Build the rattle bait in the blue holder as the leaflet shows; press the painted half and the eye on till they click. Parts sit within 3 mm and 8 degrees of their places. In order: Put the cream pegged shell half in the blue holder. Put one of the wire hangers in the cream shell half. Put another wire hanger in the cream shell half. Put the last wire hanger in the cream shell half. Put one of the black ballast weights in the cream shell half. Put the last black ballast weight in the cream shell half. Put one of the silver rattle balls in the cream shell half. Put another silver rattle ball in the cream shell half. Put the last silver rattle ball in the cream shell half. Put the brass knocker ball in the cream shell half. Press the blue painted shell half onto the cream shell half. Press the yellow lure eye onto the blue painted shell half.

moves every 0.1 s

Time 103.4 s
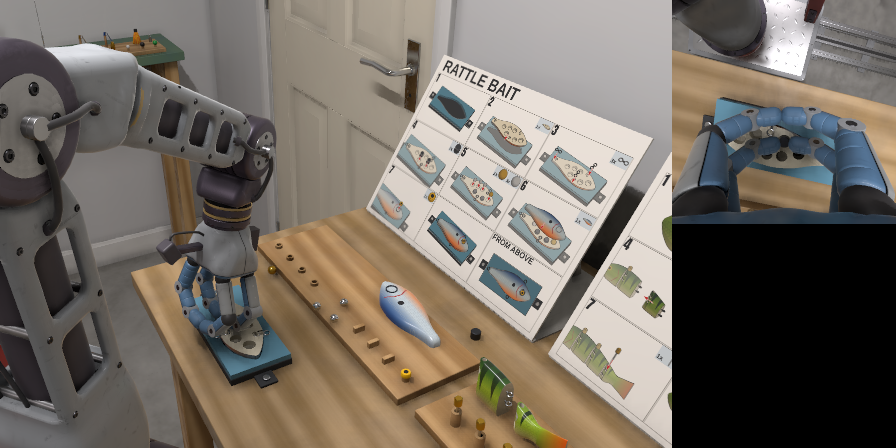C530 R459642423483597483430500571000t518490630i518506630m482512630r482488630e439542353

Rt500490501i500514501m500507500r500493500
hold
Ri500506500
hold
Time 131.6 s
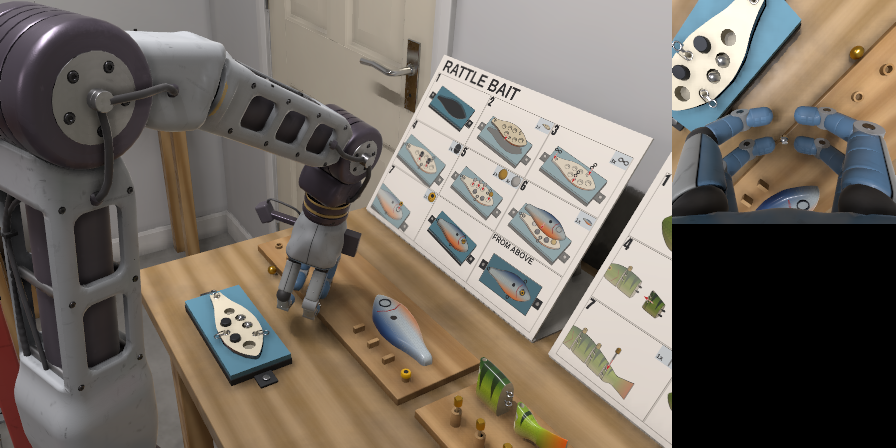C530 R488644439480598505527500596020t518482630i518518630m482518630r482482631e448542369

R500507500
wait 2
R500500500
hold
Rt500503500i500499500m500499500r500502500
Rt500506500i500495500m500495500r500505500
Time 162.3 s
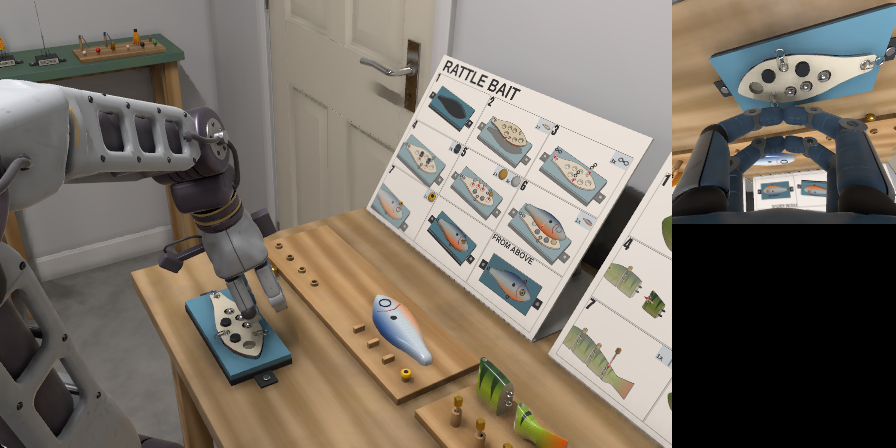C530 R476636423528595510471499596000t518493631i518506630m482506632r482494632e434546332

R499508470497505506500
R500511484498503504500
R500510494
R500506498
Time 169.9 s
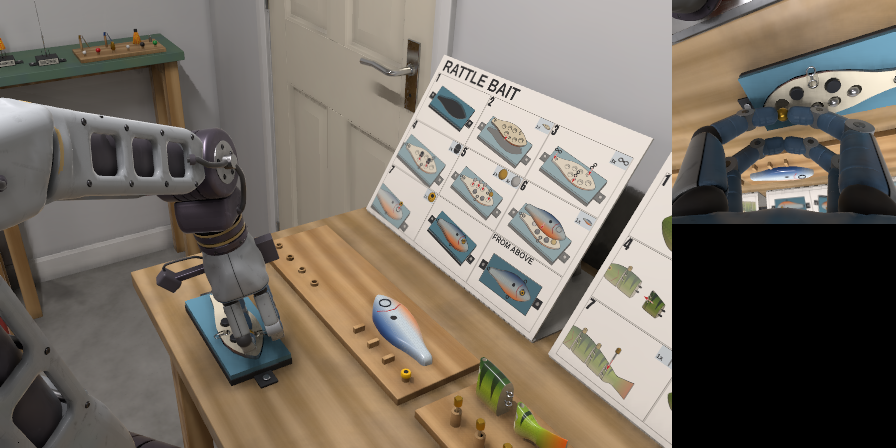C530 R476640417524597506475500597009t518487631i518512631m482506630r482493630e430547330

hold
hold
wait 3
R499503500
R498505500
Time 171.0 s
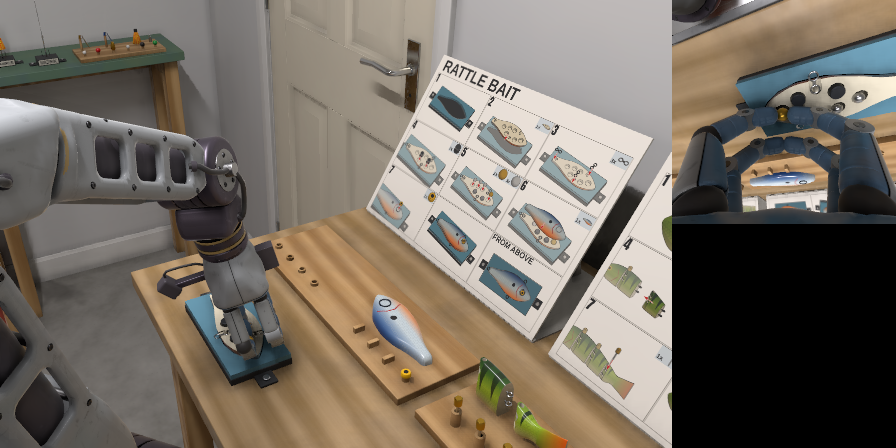C530 R476642417523597506475500597009t518487631i518512631m482506630r482493630e431547331

hold
Rt500502499i500498499m500499499r500501499
Rt500501500i500499500m500499500r500501500
Rt500499500i500501500m500501500r500499500
Rm500501500
Rt500498500i500501500m500502500r500498500
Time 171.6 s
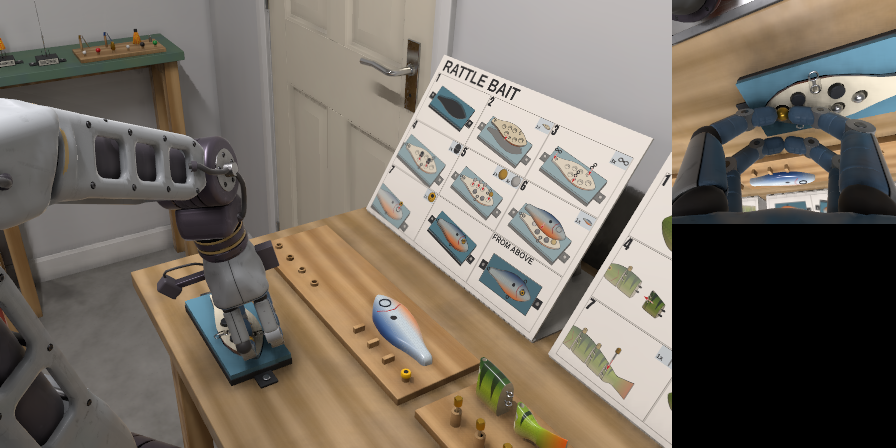C530 R476642417523597506475500597010t518486631i518512631m482507630r482492630e431547330

Rt500497500i500503500m500504500r500496500
Rt500495500i500506500m500509500r500491500
Rt500494499i500508499m500511500r500489500
Rt500496499i500505499m500509500
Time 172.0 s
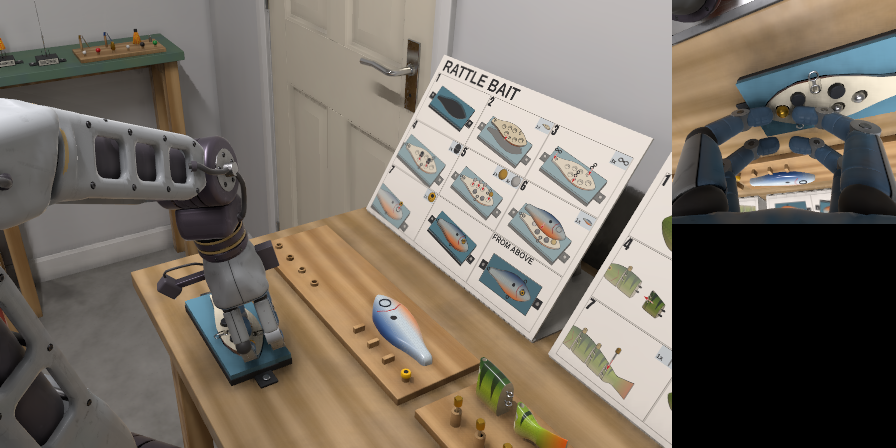C530 R476642417523597506475500597020t518481631i518517631m482515630r482485630e431547330

Rt500499500i500503500
hold
hold
R501496500500498500500
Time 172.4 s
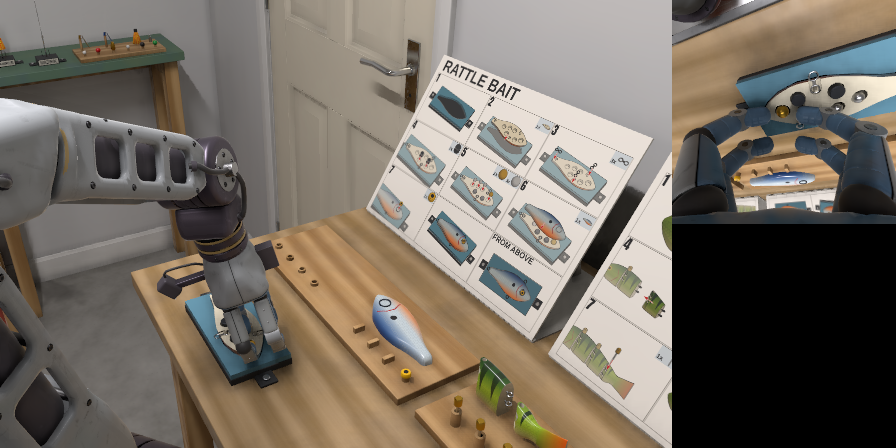C530 R476642417523597506475500597024t518480631i518520631m482520630r482480630e431547330

R503488500500495501500
R507485502499490501500
R512488504499485502500
R516493505499483502500
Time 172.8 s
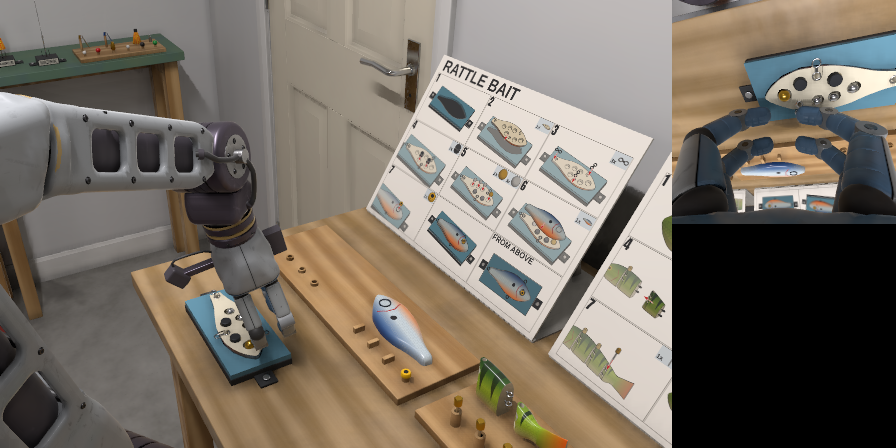C530 R479637418520598508461500592024t518480631i518520631m482520630r482480630e428547331

R517496505499482502500
R518498505498482502500
R519498505498482502500
R519499506498481502500
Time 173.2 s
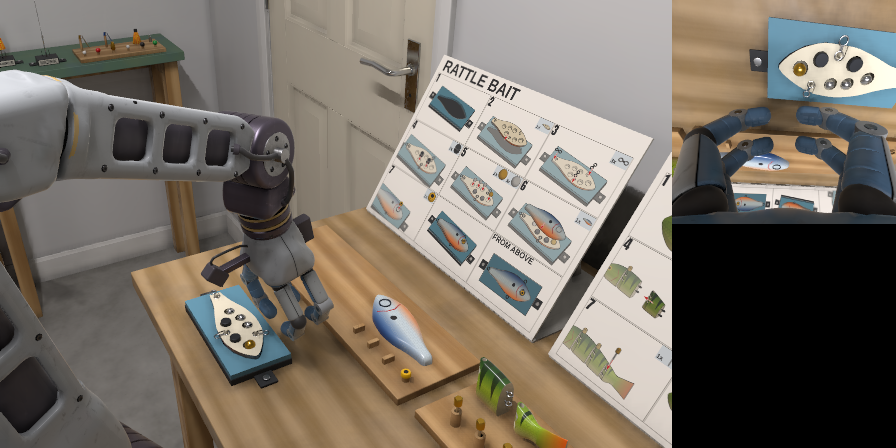C530 R486636420514598511438500578024t518480631i518520631m482520630r482480630e426545339

R518500506499481502500
R518500506498482502500
R519500506498482501500
R518500505498482501500
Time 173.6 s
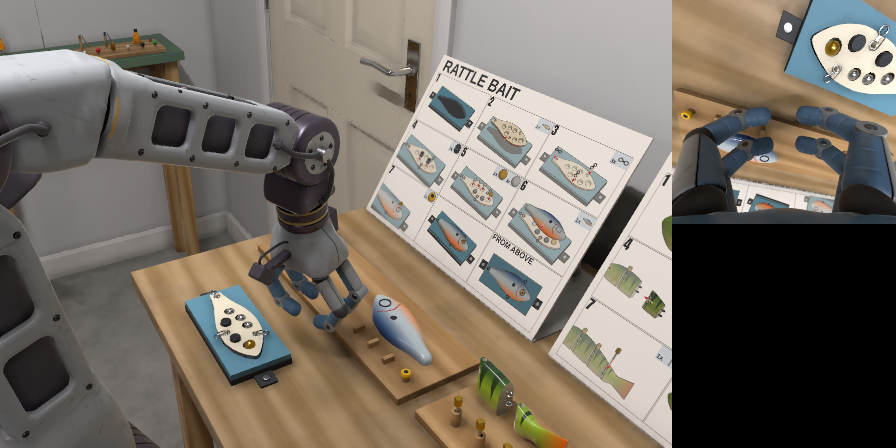C530 R494636423508599511419500558024t518480631i518520631m482520630r482480630e430543349

R518500505498482501500
R518500505497482501500
R518500505497482501500
R518500506498482500500
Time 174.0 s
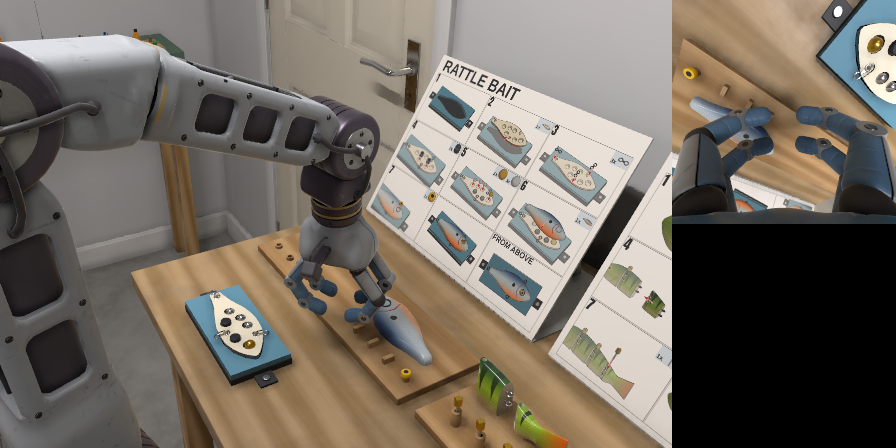C530 R502635425503600509406500534024t518480631i518520631m482520630r482480630e437542357

R518500506498482500500
R518500506497482500500
R518500506497482500500
R518501506497482500500
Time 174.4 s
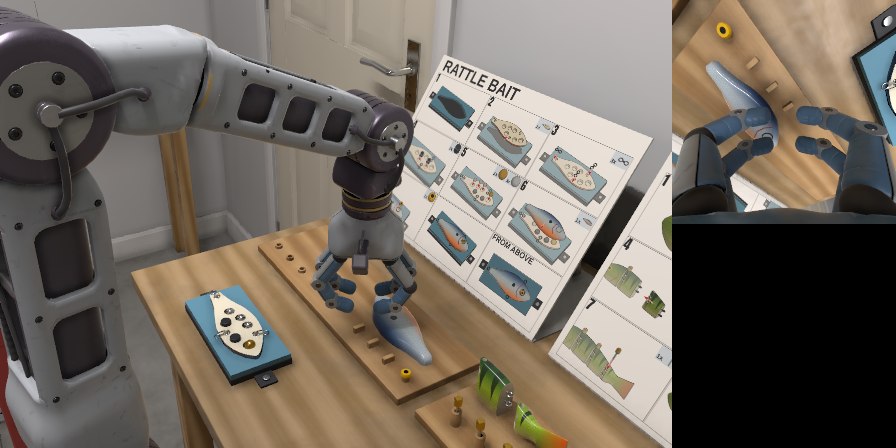C530 R510635428500600506400500507024t518480631i518520631m482520630r482480630e444541364

R518503506497482500500
R517505506497482500500
R516506506498482499500
R512509504498484499500
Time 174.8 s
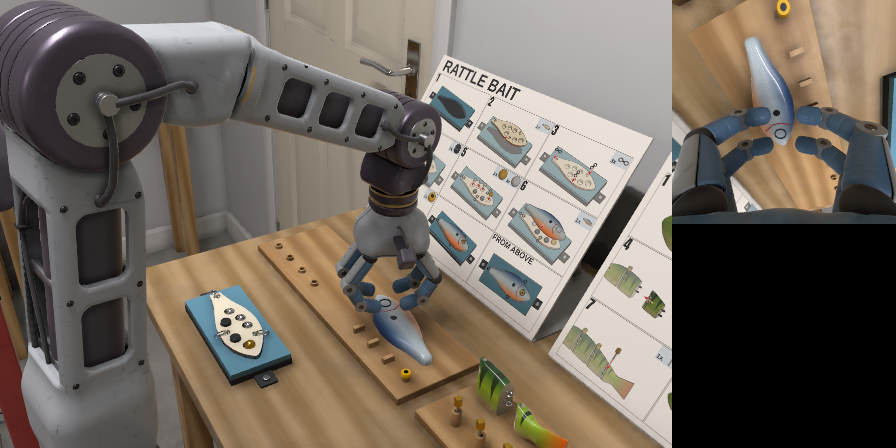C530 R517637430500600502402500479024t518480631i518520631m482520630r482480630e451542370

R506511502498488499500
R502509501499493499500
R501505500
R500503499
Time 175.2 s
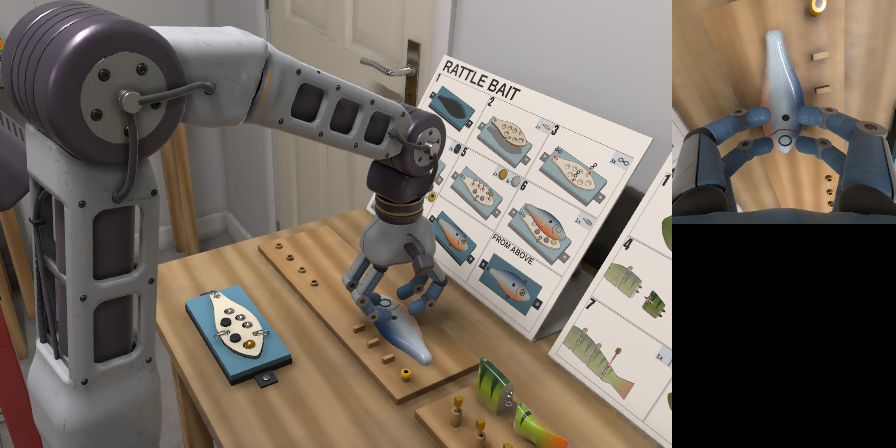C530 R519641431500600500406500467024t518480631i518520631m482520630r482480630e454542373

hold
R500500500
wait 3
Rt500498500i500502500m500503500r500497500
Rt500494500i500506500m500506500r500494500
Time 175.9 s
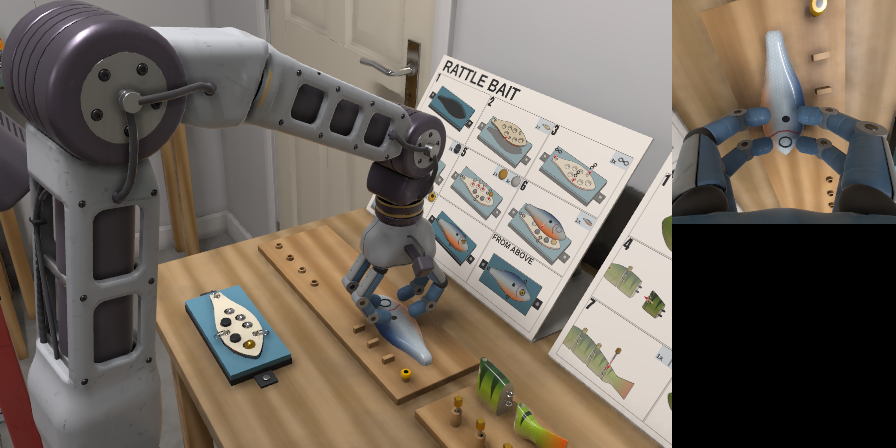C530 R519641431501600500405500468026t518479631i518521631m482521630r482479630e454542373

Rt500491500i500509500m500509500r500491500
Rt500489501i500511501m500511501r500489501
Rt500491503i500510503m500510503r500490503
Rr500493503
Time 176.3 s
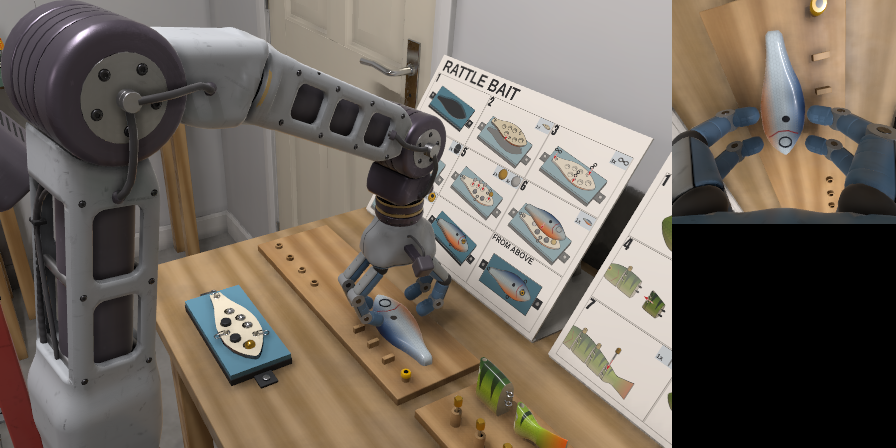C530 R519641431501600500405500468050t518467633i518533633m482533632r482467632e454542373

hold
Rm500501501r500499501
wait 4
R501503500
R501507500500500501500
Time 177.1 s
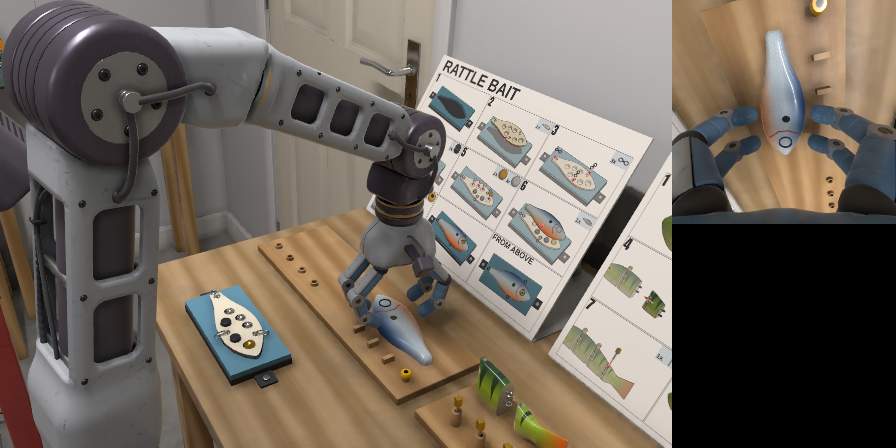C530 R519642431501600500405501468053t518466634i518535634m482535634r482465634e454542373

R501510500
R501509500
R501505500
hold
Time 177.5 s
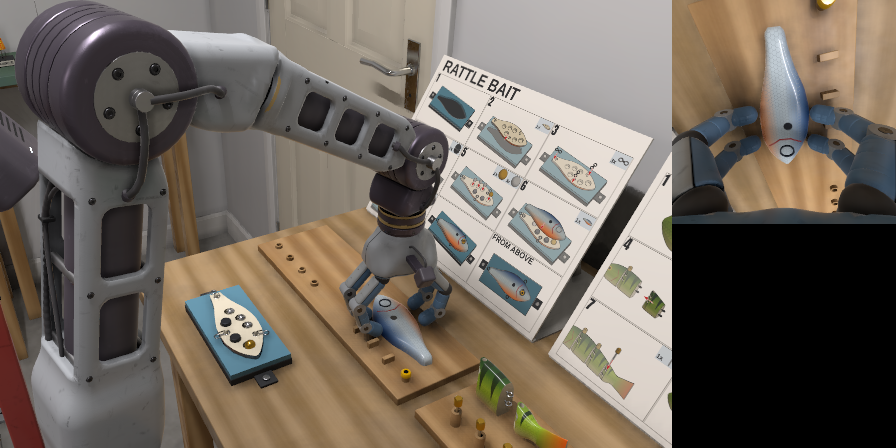C530 R520645431500600500405500468053t518466634i518535634m482535634r482465634e455543374

hold
R500501500t500502498i500498498m500498498r500502498
R500502500t500506497i500495497m500495497r500505497
R500502500t500505497i500495497m500495497r500505497
Ri500495498m500496498r500505498
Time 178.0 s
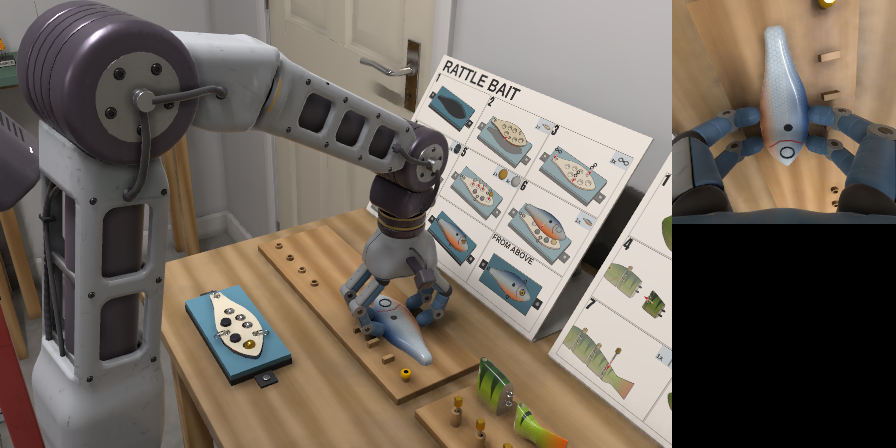C530 R520646431500600500405500468046t518469632i518532631m482531631r482469631e456543374

R500501500t500497501i500501500m500501500r500504499
Rt500498502i500499500m500498500r500502500
Rt500501501i500495499m500495498r500505499
R500500500t500503500i500494499m500493498r500506498
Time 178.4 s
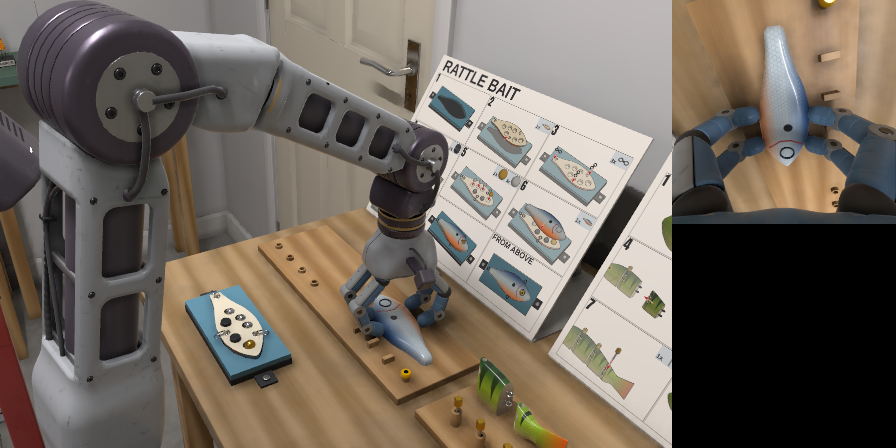C530 R520646431500600500405500468048t518468633i518532631m482530631r482470631e456543374

R500494500500502500500
R500488500500505500500t500503498i500494498m500493498
R499486500500511500500r500507498
R499487500500516500500
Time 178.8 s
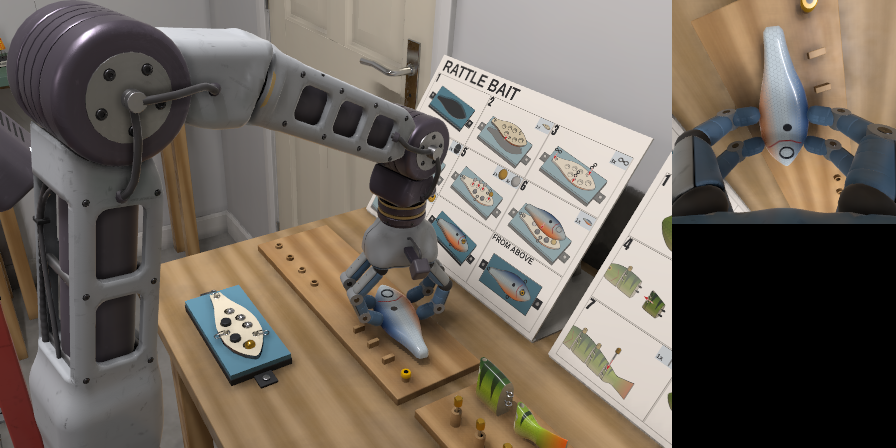C530 R519641431500600500402500479046t518469632i518531631m482530631r482470631e454542373

R497488499500517500500t500502499m500494498
R495489499500518500500
R492490499500518500500
R490492499500518500500
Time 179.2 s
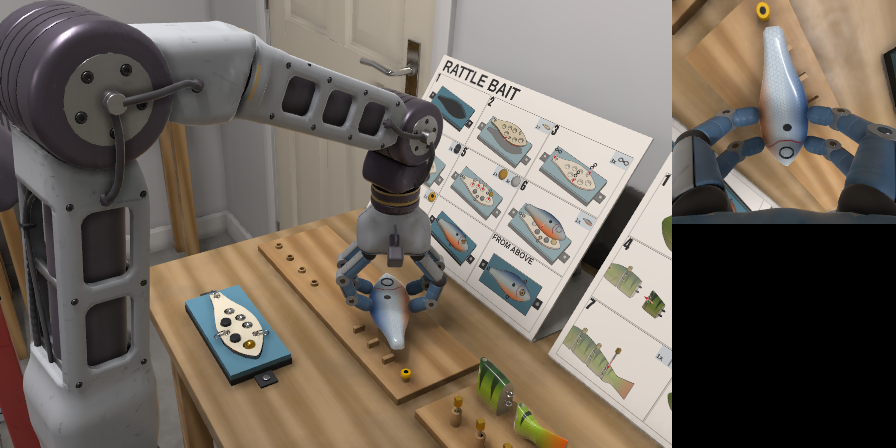C530 R517637430500600500400500506046t518469632i518531631m482530631r482470631e451542371

R489494499500518500500
R489495499500518500500
R488496498500518500500
R488497498500518501500
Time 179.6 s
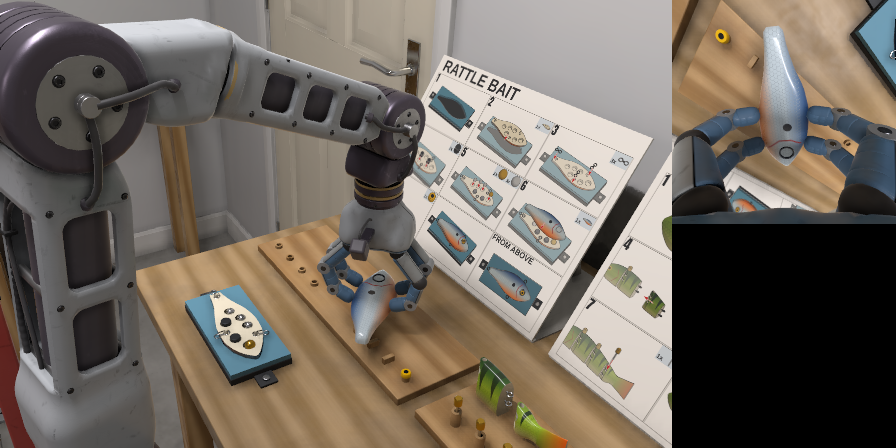C530 R512635429500600500406500533046t518469632i518531631m482530631r482470631e448541367

R488498499500518501500
R488499499500518500500
R488500498500518500500
R488500498500518500500
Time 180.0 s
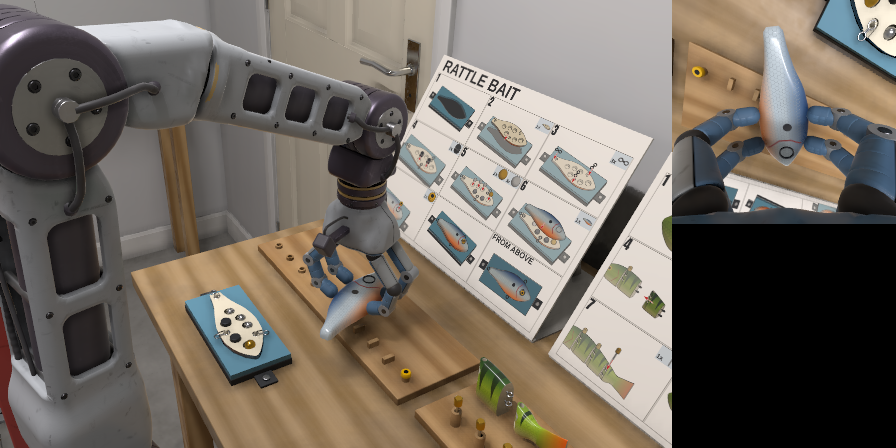C530 R507634429500600500419500558046t518469632i518531631m482530631r482470631e444541365

R487499499500518500500
R488499499500518500500
R488500499500518500500
R488500498500518501500
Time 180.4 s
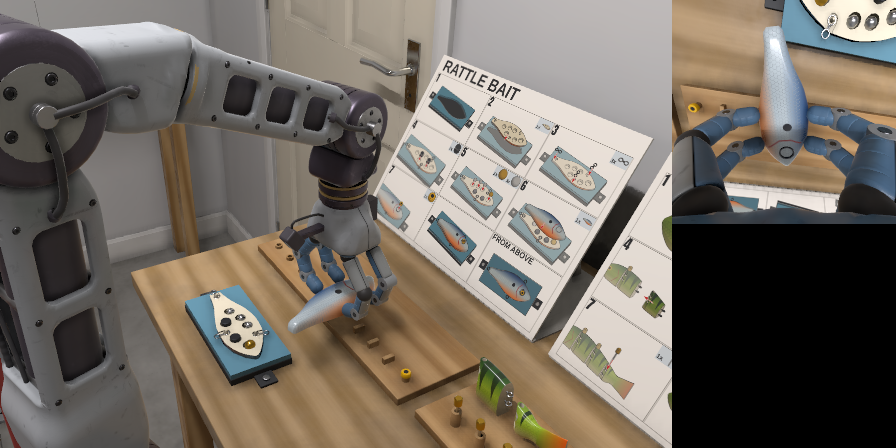C530 R501634428500600500437500578046t518469632i518531631m482530631r482470631e441541361

R487500498500518501500
R488500498500518500500
R488500498500518500500
R487500498500518500500
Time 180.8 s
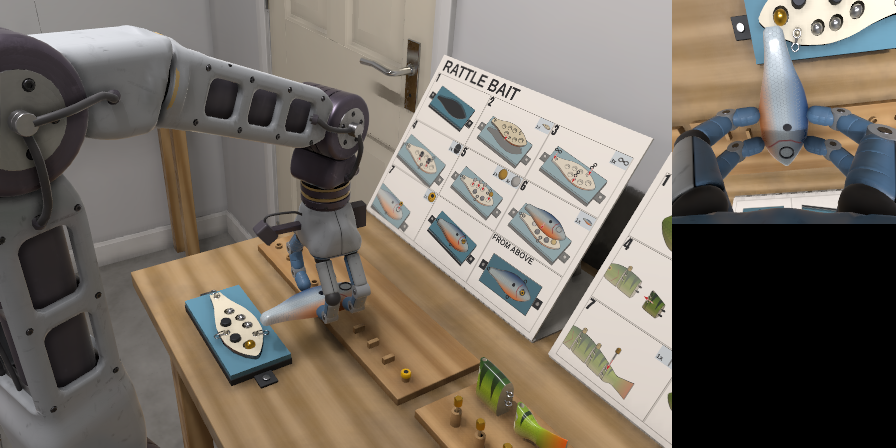C530 R496634427500600500461500592046t518469632i518531631m482530631r482470631e439541358

R487500499500518500500
R488500499500518500500
R488500498500518501500
R488500498500518501500
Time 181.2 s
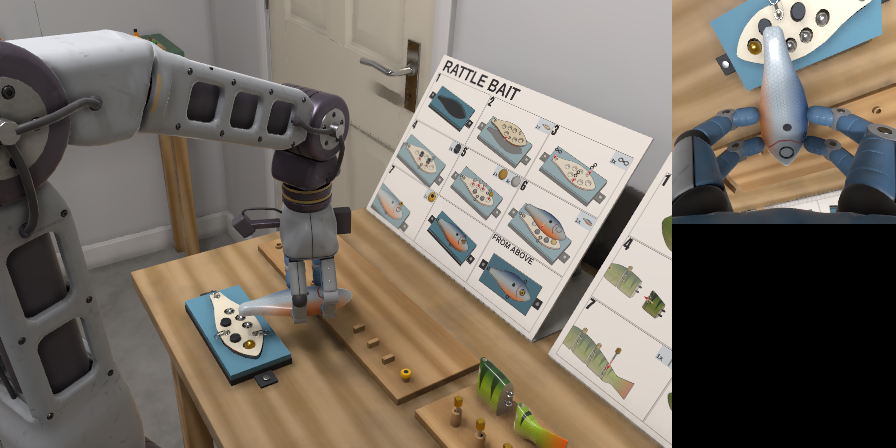C530 R490634426500600500488500599046t518469632i518531631m482530631r482470631e437542355

R488499498500518500500
R488499498500518500500
R487500498500518500500
R487501498500518500500
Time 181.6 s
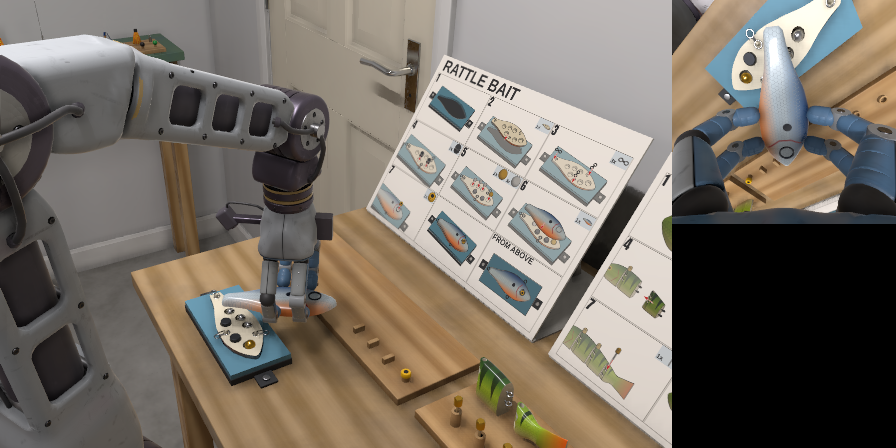C530 R485634425500600500516500599046t518469632i518531631m482530631r482470631e435542351

R488500498500518500500
R488500499500518501500
R487500499500518501500
R487500498500518500500
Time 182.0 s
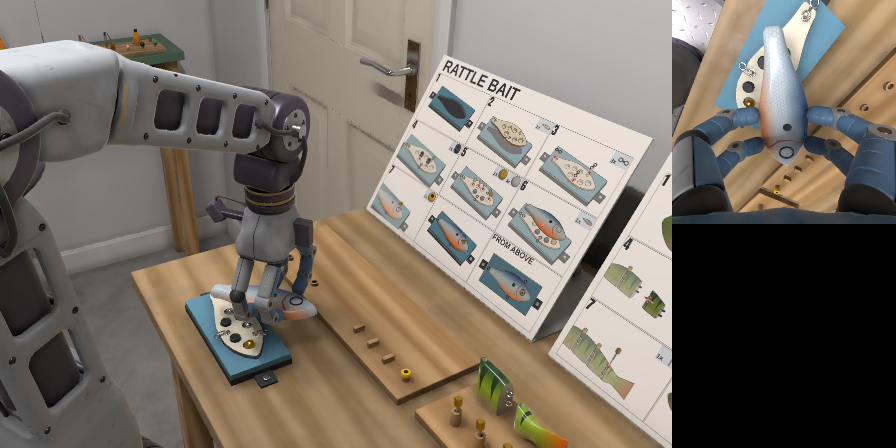C530 R479634425500600500542500591046t518469632i518531631m482530631r482470631e434543348

R488500498500518500500
R488500499500518500500
R488501499500518500500
R488501498500518500500
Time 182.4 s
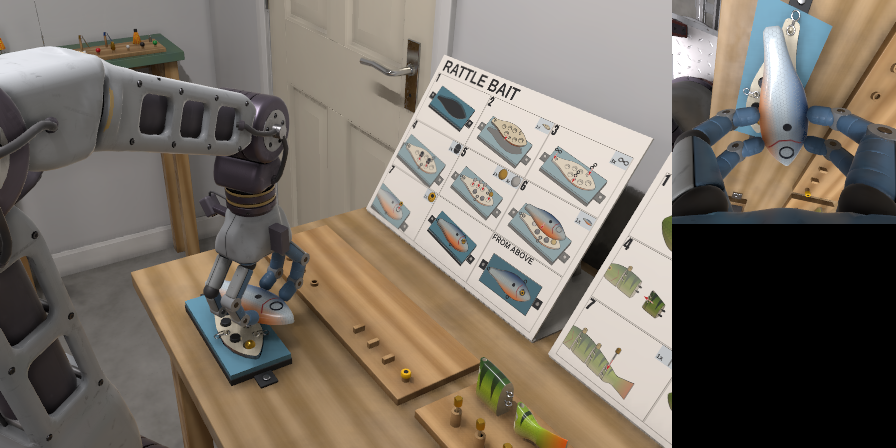C530 R474635424501600500565500576046t518469632i518531631m482530631r482470631e433543344

R488502498500518501500
R488503498500518501500
R489504498500518500500
R490505499500518500500
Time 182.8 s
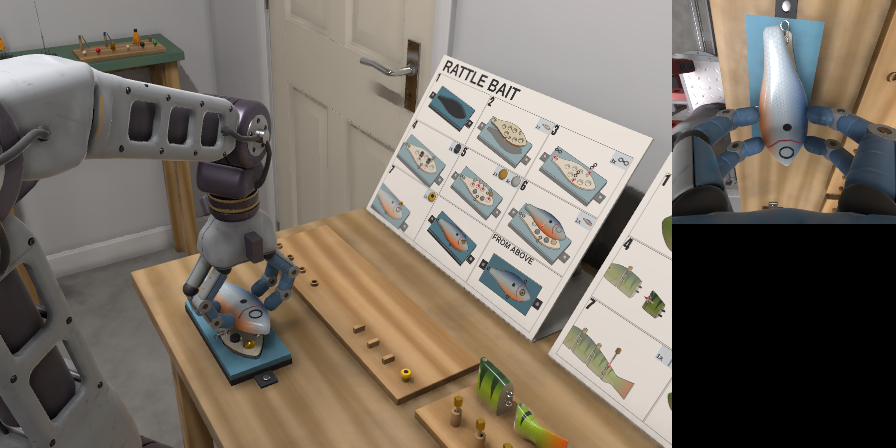C530 R469636423500600500584500555046t518469632i518531631m482530631r482470631e433544341

R493508500500514500500
R497509500500509500500
R499506500501505500500
R500503499
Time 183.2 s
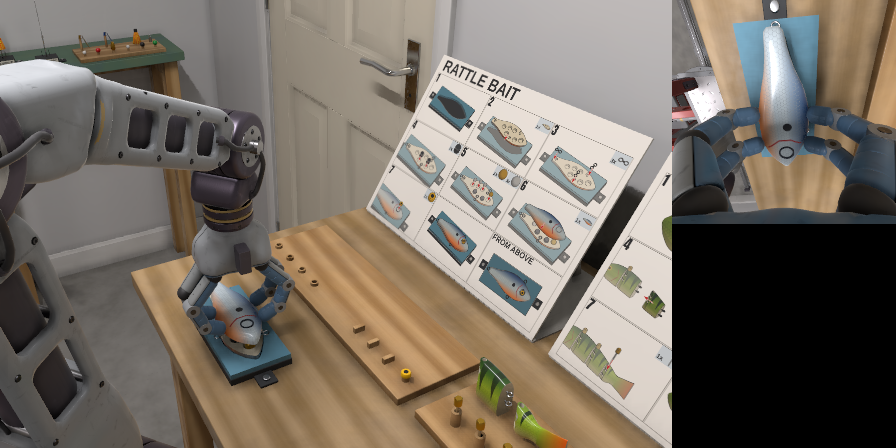C530 R467639423500600500590500544046t518469632i518531631m482530631r482470631e434544341

R500501500500500500500
hold
hold
hold
Rt500502500i500494497r500508496
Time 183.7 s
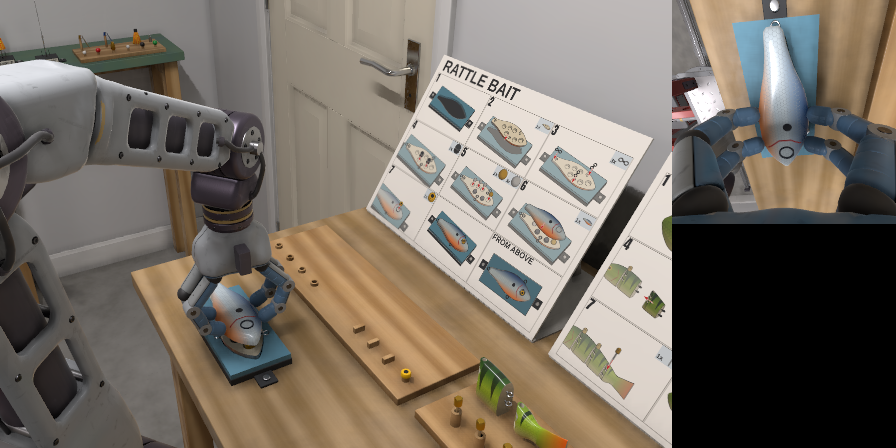C530 R467639423500600500590500544046t518469632i518531631m482530631r482470631e434544341

hold
hold
R500504500499501500500
R500508500498501500500
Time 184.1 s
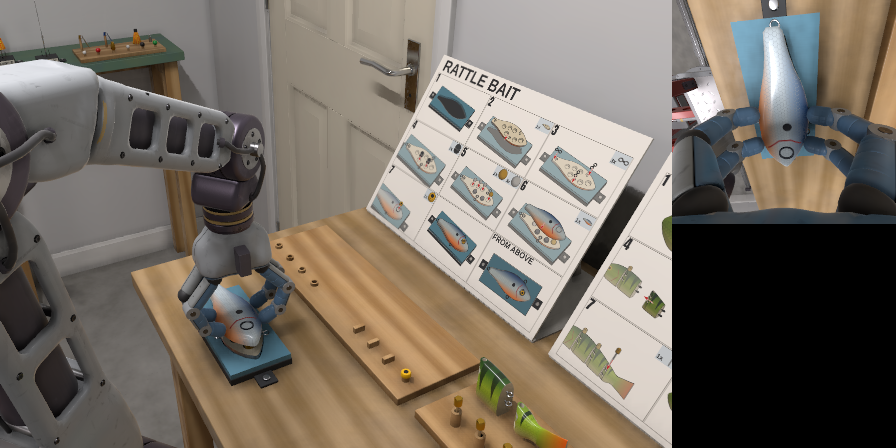C530 R467640423500600499590500543046t518469632i518531631m482529630r482470630e434544342

R500508500
R500506499
R500505499
R500505500t500503499i500494499r500507499
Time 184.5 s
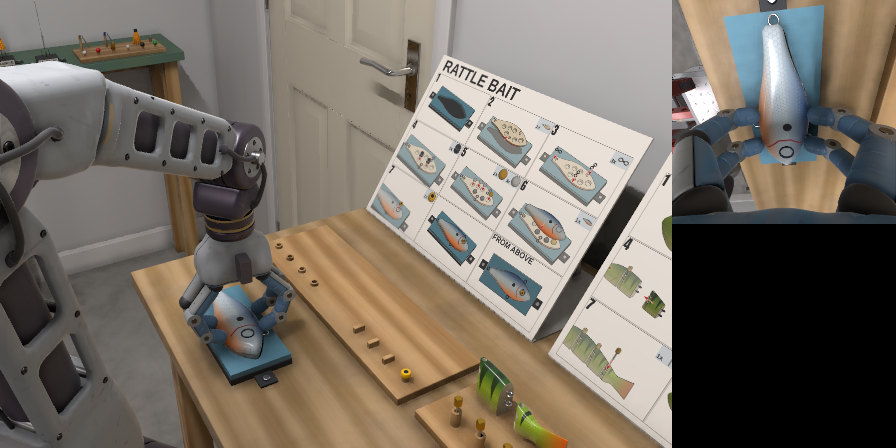C530 R467643423500600498590501543046t518469632i518531630m482529631r482470630e435543344

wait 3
R500501500t500501500i500497500m500497499r500504499
R500500500t500499500i500499500m500499500r500501500
Rt500499501i500500501m500501500r500499500
R500499500t500499502i500501502
R500497500t500499503i500502502m500502500r500498500
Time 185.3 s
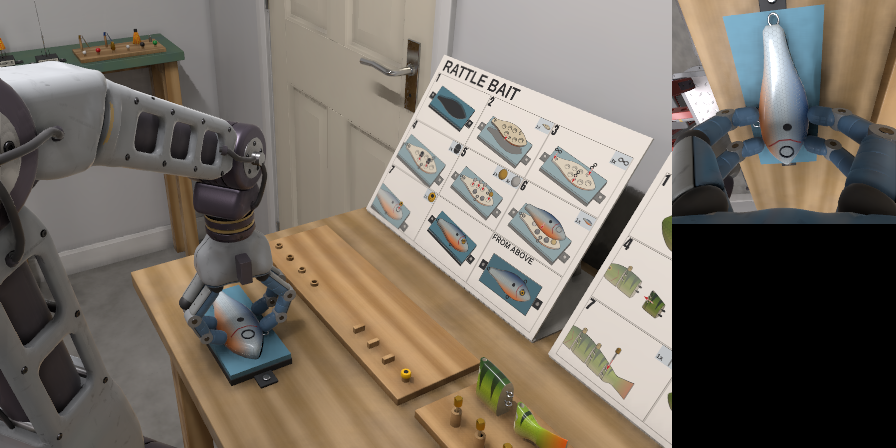C530 R467643423500600498590501543048t518468633i518531631m482530631r482470631e435543344

R500494500t500498503i500502503m500502500r500498501
R500491500m500503502r500497503
R500488500t500499499i500501501m500503503r500497503
R500489501i500501501
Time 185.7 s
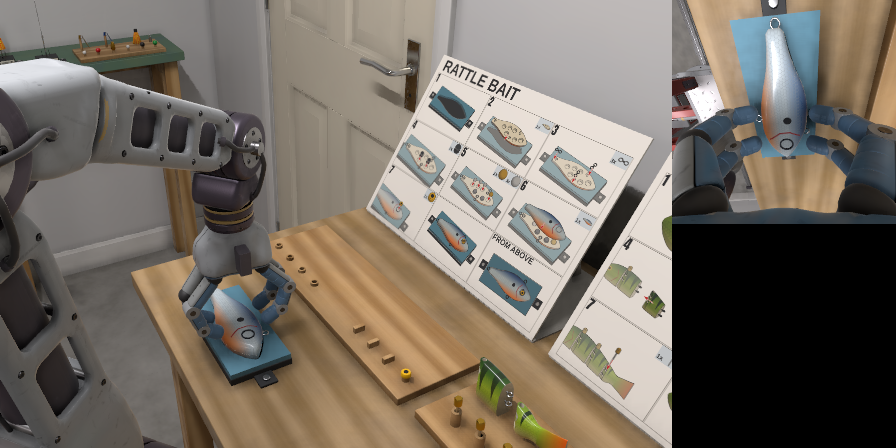C530 R467639423500600498590500543052t518466635i518534633m482533632r482466633e434544342

R500492500
R500495500
hold
hold
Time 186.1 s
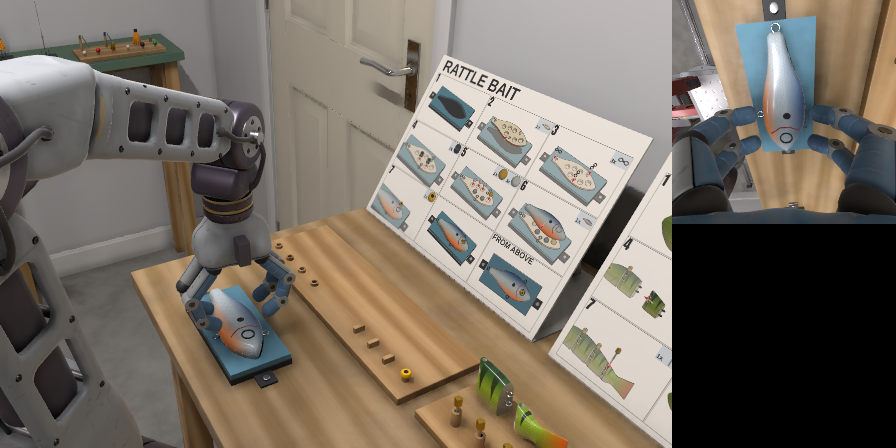C530 R467637423500600498590501543053t518466634i518534634m482534634r482465634e434544341

hold
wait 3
R504490499t500504497i500497497m500497497r500504497
R510481496501500501500t500508497i500493497m500493497r500507497
R524484491503499502500t500510497i500490497m500490497r500510497
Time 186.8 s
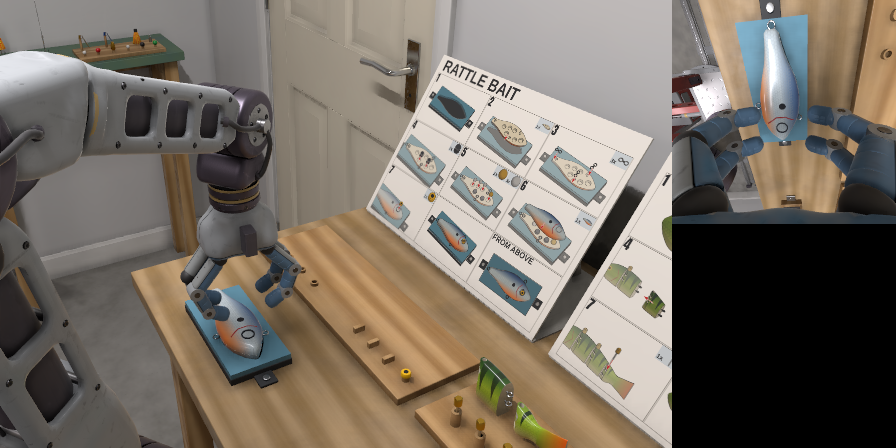C530 R471632422499600500590501544043t518471631i518530631m482530631r482470631e432544340

R538491487504499502500t500508499i500489499m500489499r500511499
R547496485505499502500t500505500i500493500m500490500r500511500
R551499484505498502500t500506500i500495500m500495500r500505500
R553501483505498502500t500502500i500495500m500496500r500504500
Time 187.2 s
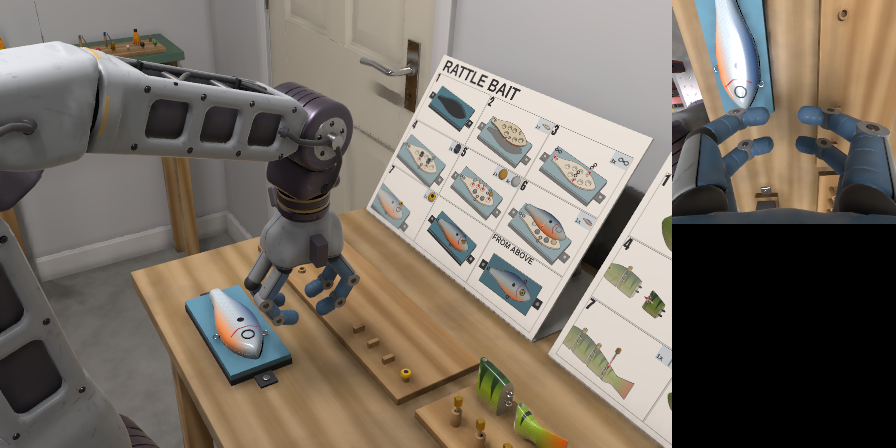C530 R491630416495600507589501546026t518480631i518521631m482520631r482480631e427543347

R553501483505498501500
R552502483505498501500t500501500
R550505483505498502500t500500499i500498499m500498499r500503499
R540514486504499502500t500502498i500495497m500494497r500506497
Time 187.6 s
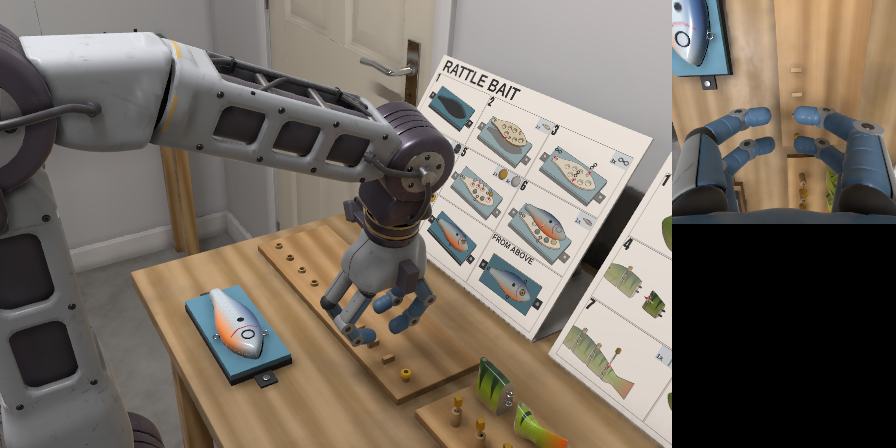C530 R513631409491598515588501548021t518480630i518518630m482518630r482483630e436542359

R528521490503499501500t500502500i500500499m500500501r500499500
R515520495502499500500i500501501m500501501r500498501
R505515499
R500509500
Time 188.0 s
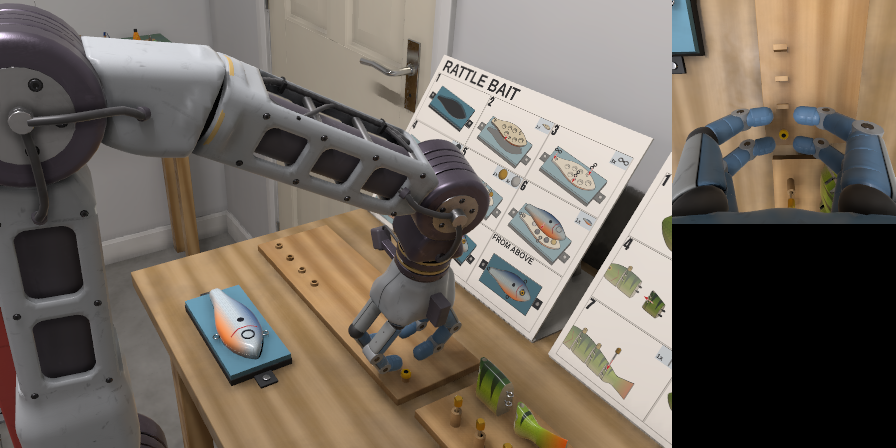C530 R518639407490598518587500549019t518482630i518518631m482517631r482482631e444541363

R499505500500500500500
hold
hold
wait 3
R500504500
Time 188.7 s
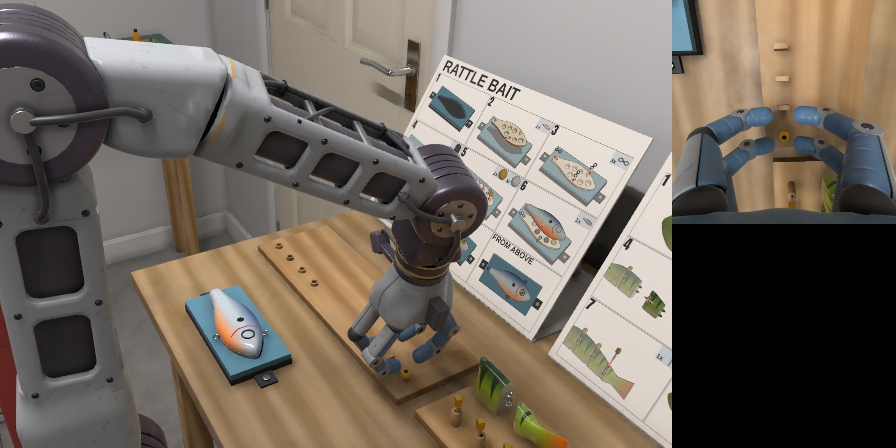C530 R518640407490598518587500549019t518482630i518518631m482518631r482482631e444541363

R500508500
R500509500
R500507499
hold
